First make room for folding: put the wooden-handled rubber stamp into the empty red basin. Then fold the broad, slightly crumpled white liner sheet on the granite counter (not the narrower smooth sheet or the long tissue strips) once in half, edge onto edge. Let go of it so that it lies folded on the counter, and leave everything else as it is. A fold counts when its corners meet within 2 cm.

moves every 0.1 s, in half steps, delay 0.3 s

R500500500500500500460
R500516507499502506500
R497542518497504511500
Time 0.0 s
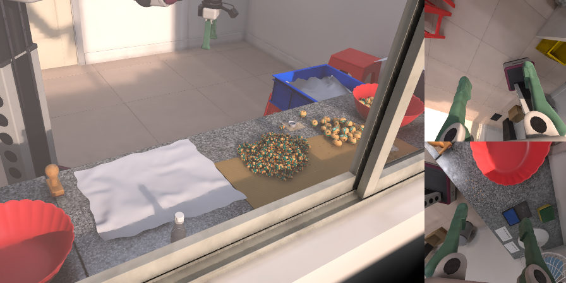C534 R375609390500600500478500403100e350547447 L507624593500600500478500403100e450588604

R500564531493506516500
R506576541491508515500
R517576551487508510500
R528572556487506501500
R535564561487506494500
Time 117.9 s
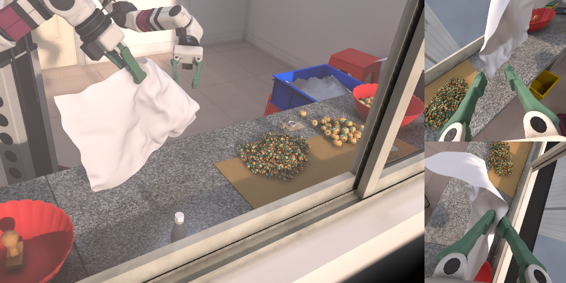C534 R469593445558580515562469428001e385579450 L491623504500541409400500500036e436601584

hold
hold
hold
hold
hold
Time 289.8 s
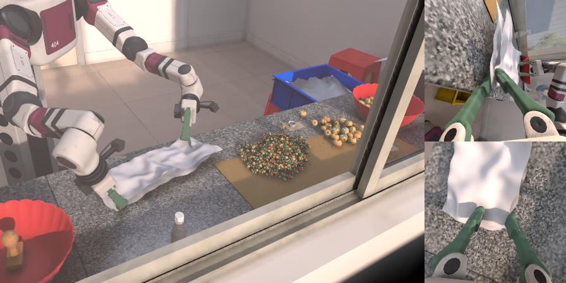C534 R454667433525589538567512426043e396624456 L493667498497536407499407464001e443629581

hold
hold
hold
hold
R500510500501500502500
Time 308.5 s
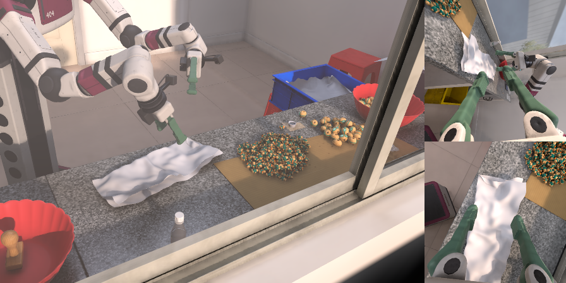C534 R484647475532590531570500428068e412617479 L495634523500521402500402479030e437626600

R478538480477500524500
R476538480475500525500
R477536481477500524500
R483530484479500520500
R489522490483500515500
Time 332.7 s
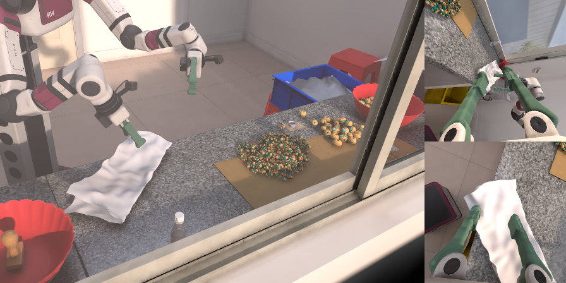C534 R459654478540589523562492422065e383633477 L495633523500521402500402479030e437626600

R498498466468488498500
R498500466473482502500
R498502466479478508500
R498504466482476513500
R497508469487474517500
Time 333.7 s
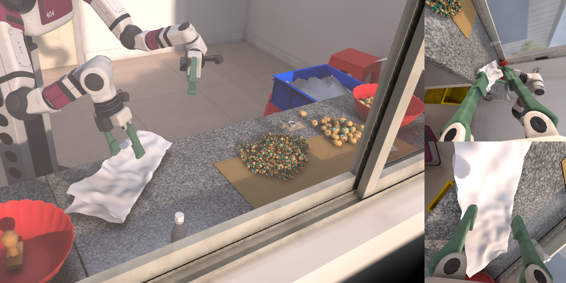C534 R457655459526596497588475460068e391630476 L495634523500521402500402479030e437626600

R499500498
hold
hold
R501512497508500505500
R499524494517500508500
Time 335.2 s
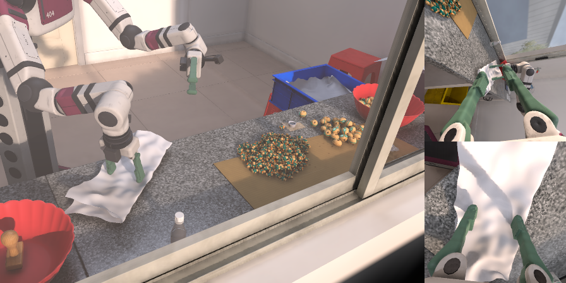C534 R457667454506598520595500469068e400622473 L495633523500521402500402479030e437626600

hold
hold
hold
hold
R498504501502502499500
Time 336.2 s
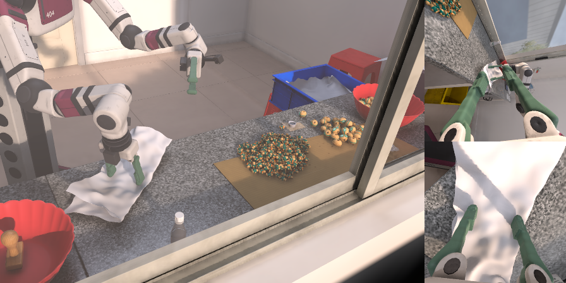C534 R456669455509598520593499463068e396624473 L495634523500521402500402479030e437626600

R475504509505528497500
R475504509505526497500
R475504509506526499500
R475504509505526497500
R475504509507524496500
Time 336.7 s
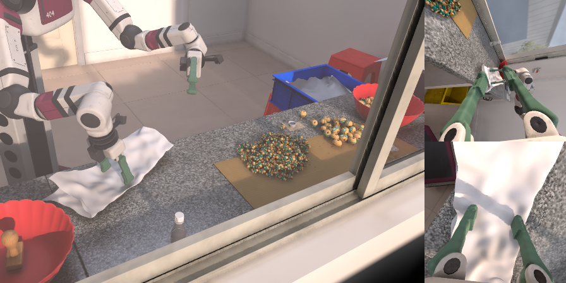C534 R449668457516597520580499440068e383627470 L495633523500521402500402479030e437626600

R474504507507524496500
R476504508505522497500
R484504505503514498500
hold
hold
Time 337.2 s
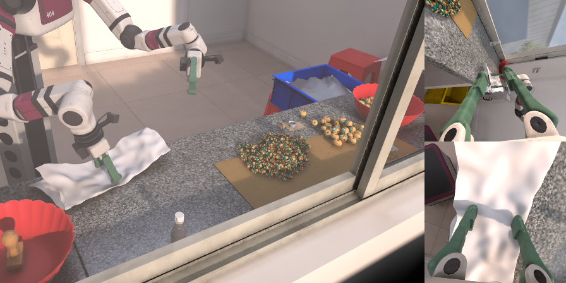C534 R443668459524595520564499424068e370628467 L495633523500521402500402479030e437626600

hold
hold
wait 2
R498482501502500499500
R502462503502500496500
R505450509504500495500
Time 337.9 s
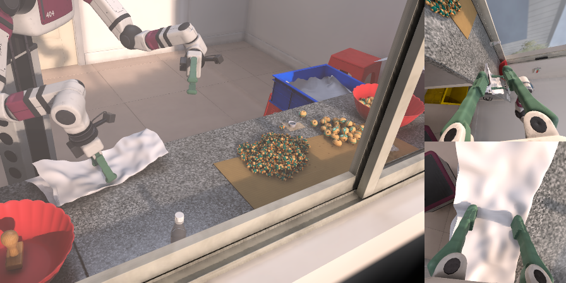C534 R441668459526595520561500421068e369628467 L495633523500521402500402479030e437626600

R508446516506500494468
R518446533510502489500
R532452551514506484460
R543462565513508483460
R548472574513508483460
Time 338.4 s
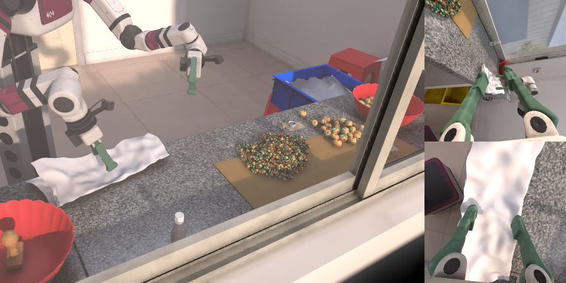C534 R443657462530593523561499421068e367621461 L495633523500521402500402479030e437626600

R552484576510508486460
R550494573508508490462
R541498559505506492500
R530500540503504493500
R514502519
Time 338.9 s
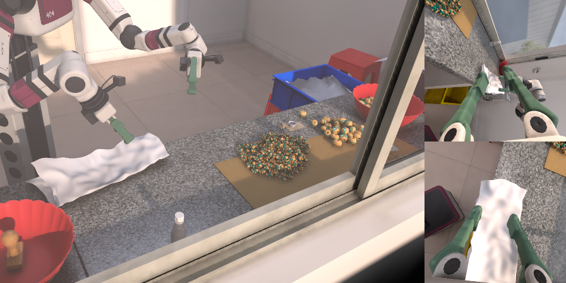C534 R455649481545584529555500416043e377632473 L495633523500521402500402479030e437626600

hold
hold
hold
hold
hold
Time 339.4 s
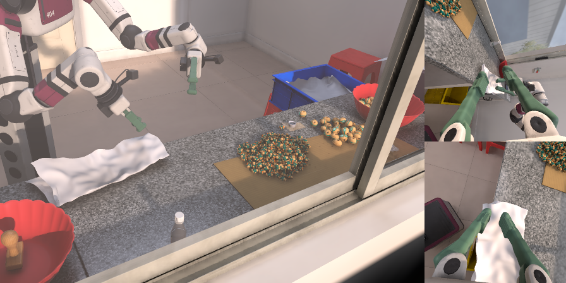C534 R461649488549582530553500415018e381636480 L495634523500521402500402479030e437626600

R488500477498498504540
R475502452495494510540
R464506431492492514540
R458508418489492516540
R455518415487492517540
R453532421487492517536
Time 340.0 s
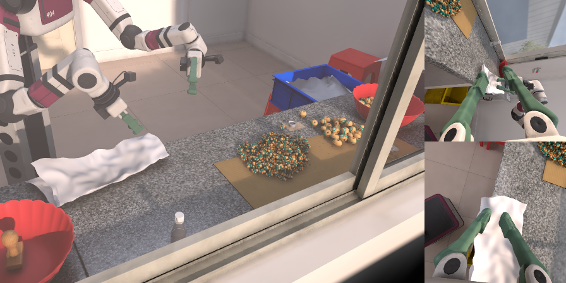C534 R457649481544585529555500417021e377630471 L495633523500521402500402479030e437626600

R459542434486492516500
R466546448490494514500
R479548470494496509500
R493546488
R499534498
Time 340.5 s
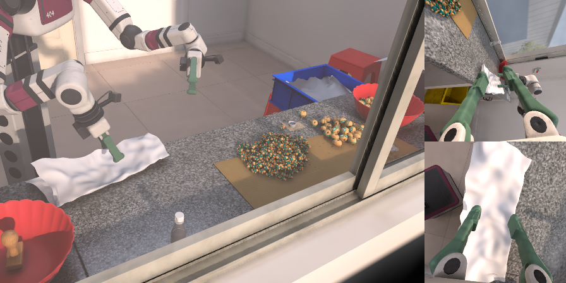C534 R445657460528594522561500421064e371623462 L495633523500521402500402479030e437626600

R498522501
R500518500
R501514502
R500508500
hold
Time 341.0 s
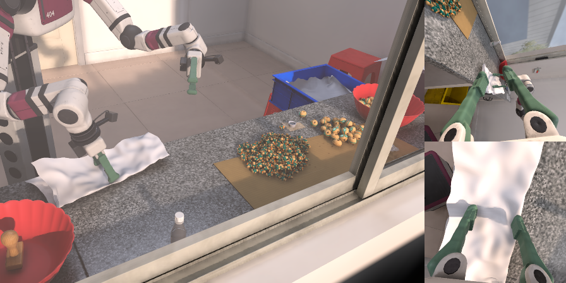C534 R443667457525595520562500422069e371627466 L495634523500521402500402479030e437626600

hold
hold
hold
R495504508500504500500
R491504512500508500500
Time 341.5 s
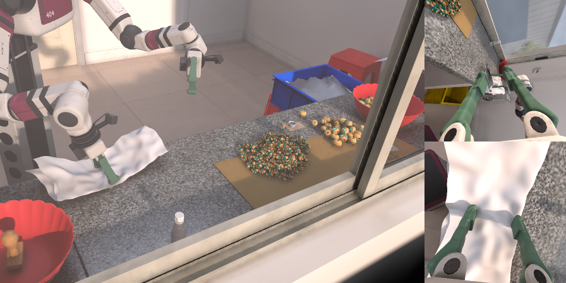C534 R443668458526595520562499422069e371627467 L495633523500521402500402479030e437626600

R488504515501510502500
R489504516501512502500
R491504515500510500500
R491504515502510499500
R494504509
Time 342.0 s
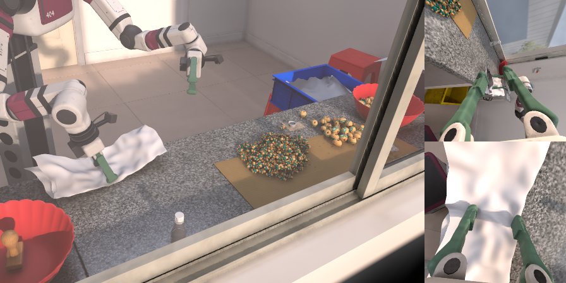C534 R442668460527595518558499418069e368629468 L495633523500521402500402479030e437626600

R497504502501502502500
R498504501
hold
hold
hold
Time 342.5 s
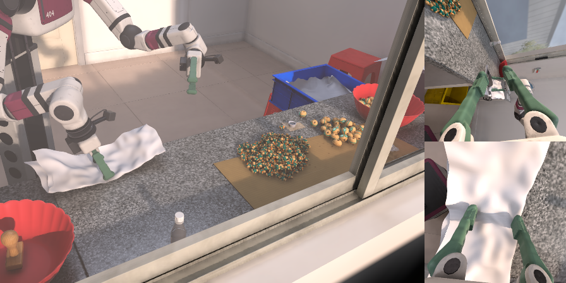C534 R440668462528595517553499415068e367630469 L495633523500521402500402479030e437626600

hold
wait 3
R498486501
R498470501500500500493
R499466503
R495468508502500499482
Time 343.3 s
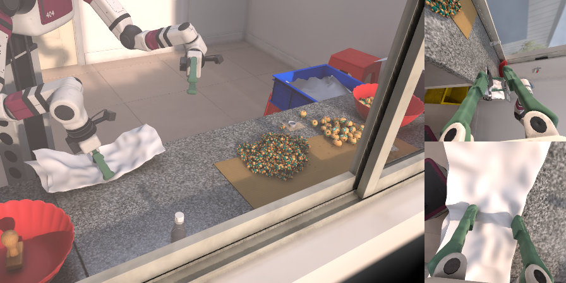C534 R440667462528595517553500415068e366629468 L495634523500521402500402479030e437626600

R491478512
R489488516502500499472
R488494519
R488496519502500499475
R487498520503500501500
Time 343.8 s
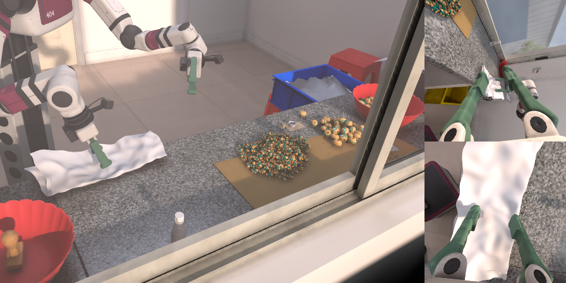C534 R438660465529594517553499415050e364626465 L495633523500521402500402479030e437626600

R486502523506500501487
R486514523515500505500
R488526519521500508500
R495534510518498510500
R499536503509498506500
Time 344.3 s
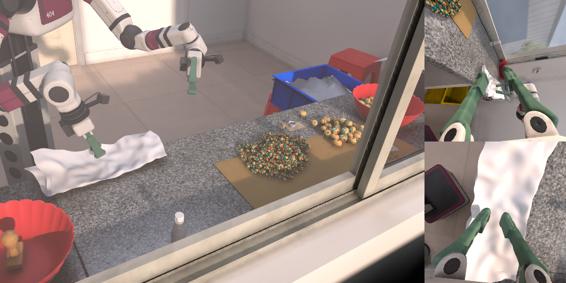C534 R435661471527594522552505415019e360626466 L495633523500521402500402479030e437626600

R501526502493500497500
R500514500480500487500
R498506501472500482500
R500508500471502483503
R501508497471502483503
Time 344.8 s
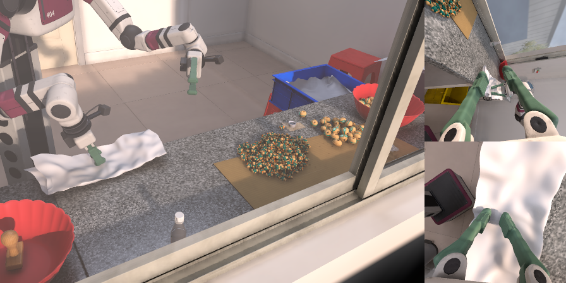C534 R434668472527593524553506416019e360631471 L495634523500521402500402479030e437626600

R501508497472500482500
R501510497472500482500
R501512497471500483505
R501512497471500483500
R502512496471502483500
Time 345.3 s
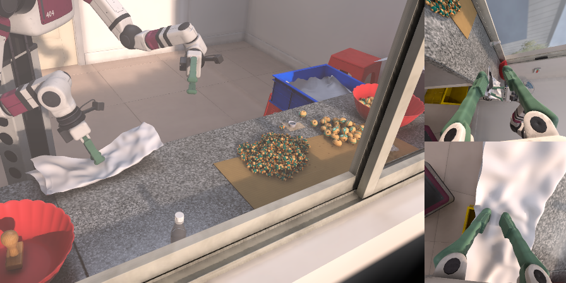C534 R434669472543590499551475418021e355641488 L495633524500521402500402479030e437626600

R501514494471502483500
R503514493473500484503
R503514493482500490500
hold
hold
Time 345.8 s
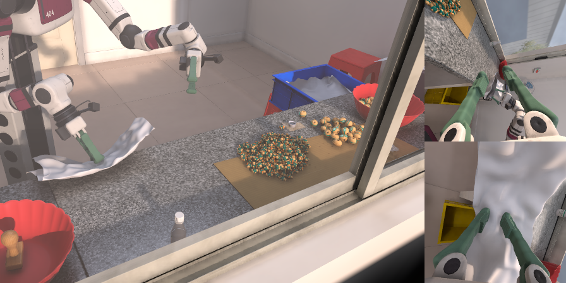C534 R434670472557578477545446429025e351647510 L495633524500520402500402480030e437626600

hold
hold
R501508494511502507500
R501508497521502515500
R501506497524500516500
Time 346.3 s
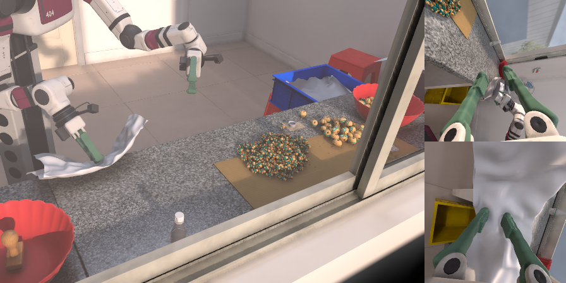C534 R434670472559577474544443430026e351647513 L495633524500520402500402480030e437626600

R499502498526500515497
R500500500527500516500
R502500499525500517500
R500498500524500516500
R500498500526500515500
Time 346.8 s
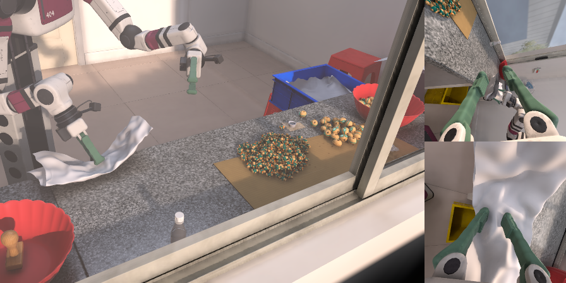C534 R434670472548587491549465420026e354644496 L495633523500521402500402479030e437626600

R500498500527498516500
R498498501527498516500
R498498501527500516500
R498498501527500516500
R498498501525500517500
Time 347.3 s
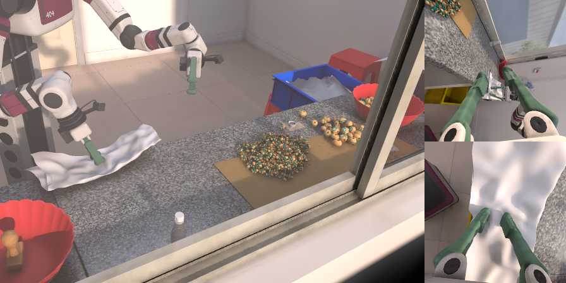C534 R434669472535593512553491416023e357636478 L495633523500521402500402479030e437626600

R500498500523500514500
R500498500515500509500
hold
hold
hold
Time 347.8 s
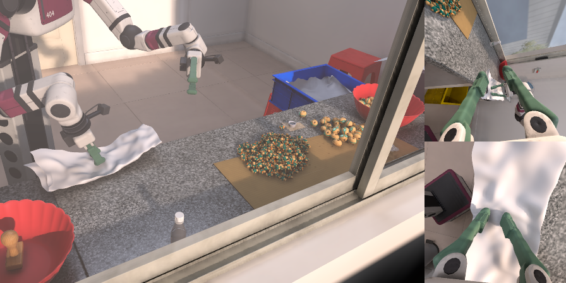C534 R434668473523592531552515416023e361629468 L495634523500521402500402479030e437626600

hold
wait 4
R503502493504500502500
R507502489507500503500
R511502484
R512502481
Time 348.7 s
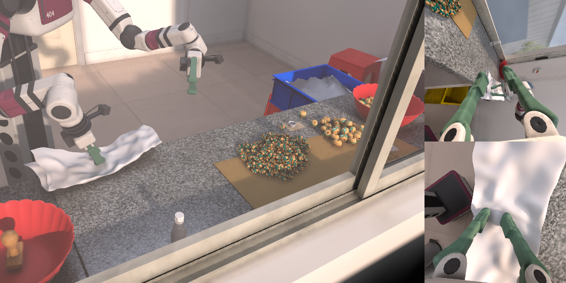C534 R434668473522592532552516416023e362628467 L495633523500521402500402479030e437626600

R512502478501502502500
R513502480
R512504481500500500500
R512504481
R513502480
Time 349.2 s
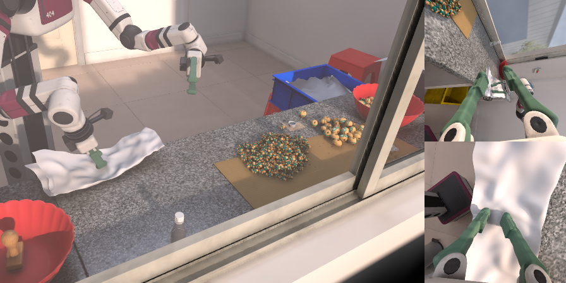C534 R436668468521592534552519417023e365626466 L495633523500521402500402479030e437626600

R512502481
R507502489
hold
hold
hold
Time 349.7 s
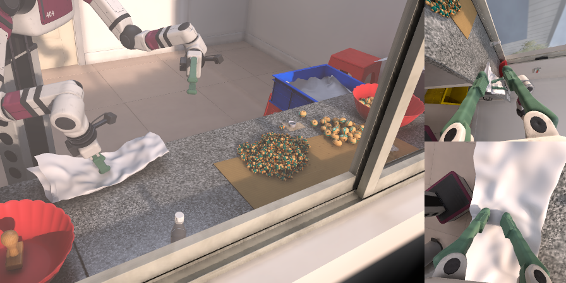C534 R439668463520592534552520417023e370625464 L495633523500521402500402479030e437626600

hold
hold
R497504507
R493504511
R491502515
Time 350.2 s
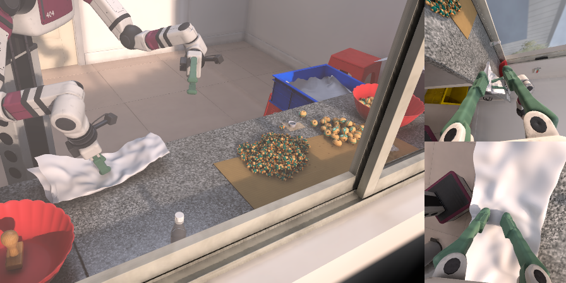C534 R440668463521592534552519417023e370625464 L495633523500521402500402479030e437626600

R491502515
R491504515
R491502515
R493502511
hold
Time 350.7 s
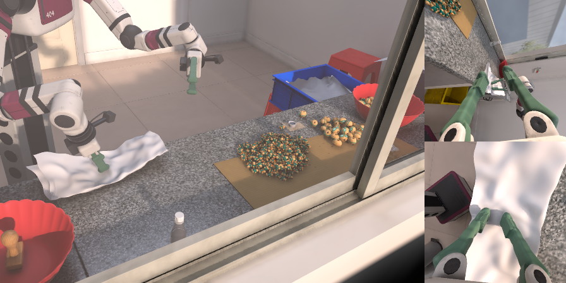C534 R438668466521592534552519417023e367626465 L495633523500521402500402479030e437626600

hold
hold
R500498500 L500496500
R500486500e501484502 L500482500e500482500
R501466502e501466502 L500466500e500464500
R501454502e502456499 L500456500e500456500
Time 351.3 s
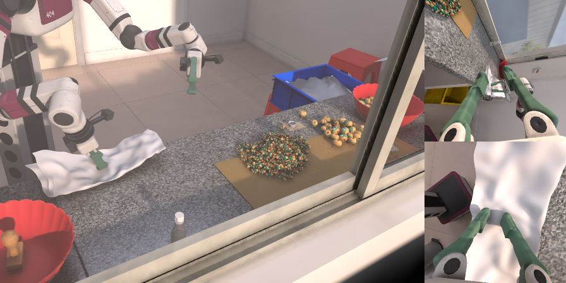C534 R436668468521592534552519417023e366626465 L495633523500521402500402479030e437626600

R498454501e501456497 L498454501e500458500
R500462500e500460500 L498460501e500460500
R500476500e500472504 L500476500e498468501
hold
hold
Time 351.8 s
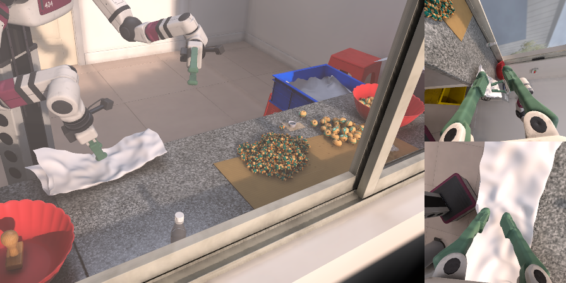C534 R437657468521592534552519417023e366615465 L495623523500521402500402479030e437615600

hold
L500498500
R500498500
hold
R500498500497498499537
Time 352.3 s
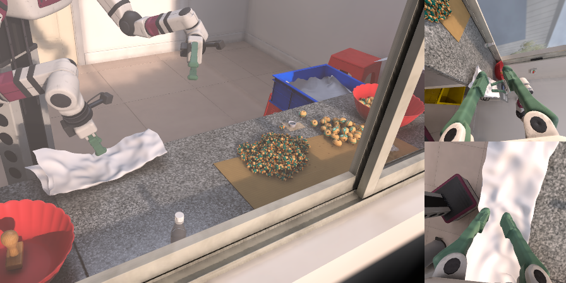C534 R437656468521592534552519417023e366614466 L495621523500521402500402479030e437614600

R497498502491494496500
R492496503483490492500
R490496504478488488500
R491494505474486485500
R491494505472484485500
R490494504473484486500
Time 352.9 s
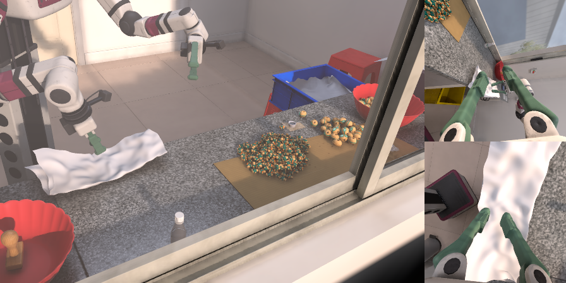C534 R436655468523594527557509418024e363616468 L495621523500521402500402479030e437614600

R490494504473486486500
R490494504473486486500
R491494505473484486500
R491494505473484486500
R490494504472486485500
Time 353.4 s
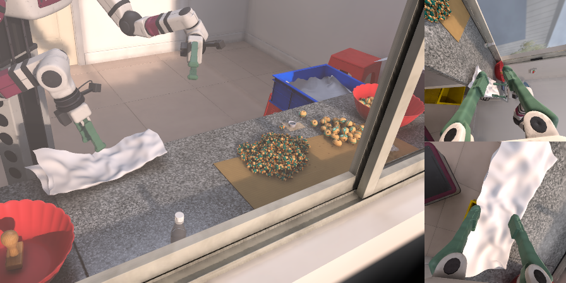C534 R433653469534594506567480429060e356623477 L495621523500521402500402479030e437614600

R490492504472486485500
R491492505473486486500
R491494505473486486500
R491494505473486486500
R493492504474486488500
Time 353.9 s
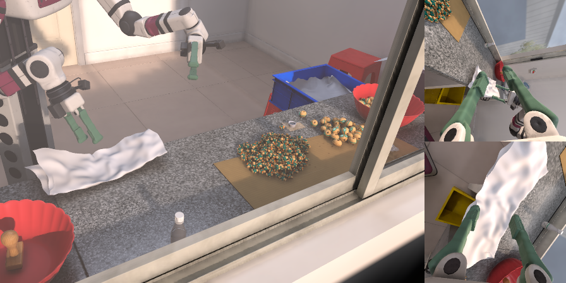C534 R430651470547587488572454448060e351630494 L495621523500521402500402479030e437614600

R495494503479490489500
R496496500487494494500
R497498499493496497500
hold
hold
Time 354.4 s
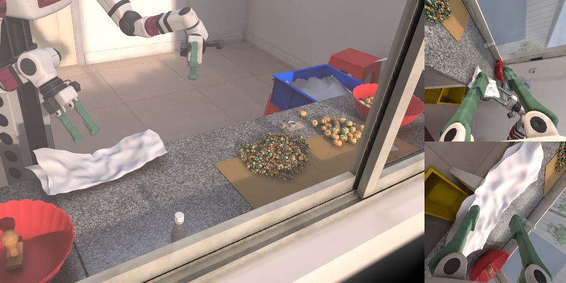C534 R428649471558577475571437469060e346633508 L495621523500521402500402479030e437614600

R497508507501500497500
R493518511500500496497
R490522514498500497500
R491520512497500495496
R492522510499500494500
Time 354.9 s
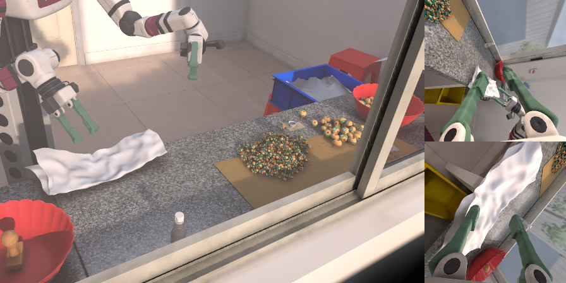C534 R428651472560576475570435471060e344633512 L495621523500521402500402479030e437614600

R494524506499500494500
R498526504498500497497
R499524503498500497496
R498524501499500494500
R500526500499500494500
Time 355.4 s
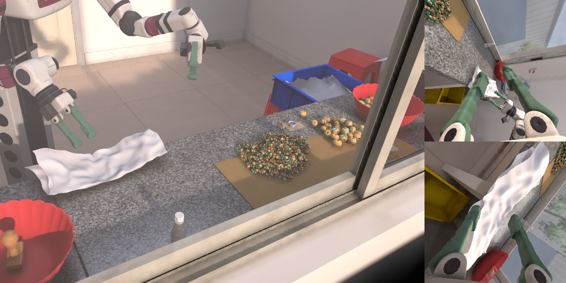C534 R426657475564572473567431472055e340632521 L495621523500521402500402479030e437614600

R502526499498500497500
R503524501498500497500
R504524500498500497500
R505524497498502497500
R510518494500502496500
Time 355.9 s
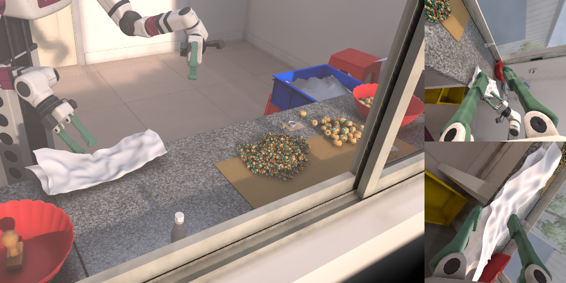C534 R426664475567569472564428473052e339631524 L495621523500521402500402479030e437614600

R518512491
R521506489
R521504489500502500500
R516510492
R510516496
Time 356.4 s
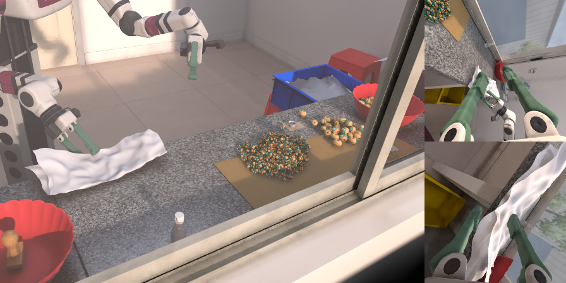C534 R429669473569567471561426473052e341632522 L495621523500521402500402479030e437614600

R503522498
R497522502
R489512509
R484504512
R489500509498502501497
